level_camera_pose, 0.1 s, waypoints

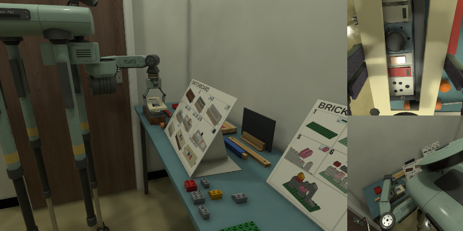R -117 329 1225, 1 100 1, 97 -1 24, 97. Base. Camera 1184, 0 32 95, 100 1 0
R471582556501600501597499524097 B500500500

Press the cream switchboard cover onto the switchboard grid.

R469584555500600501596500530080
